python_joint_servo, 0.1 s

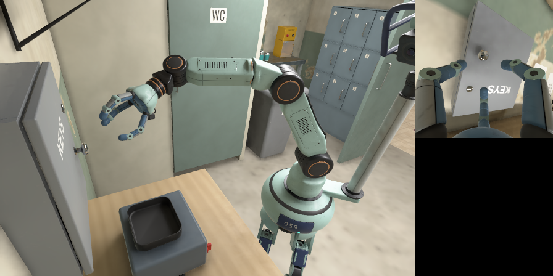R joints 70 24 65 65 50 -145, 411 -594 1389, 83 -38 -41, 49 84 23, 70, tips 0 -44 146, 37 22 146, -37 22 146. Torso joints 298. Camera 865 -179 1707, -81 -25 -53, -32 94 5
arm.servo_j([1.222, 0.419, 1.142, 1.133, 0.867, -2.536])
arm.gripper.move(0.070)
arm.move_thumb(0.000, -0.044, 0.146)
arm.move_index(0.037, 0.022, 0.146)
arm.move_middle(-0.037, 0.022, 0.146)
torso.move(0.298)

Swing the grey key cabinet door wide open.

arm.servo_j([1.188, 0.470, 1.097, 1.121, 0.829, -2.533])
arm.gripper.move(0.059)
arm.move_thumb(0.000, -0.039, 0.146)
arm.move_index(0.033, 0.020, 0.146)
arm.move_middle(-0.034, 0.020, 0.146)
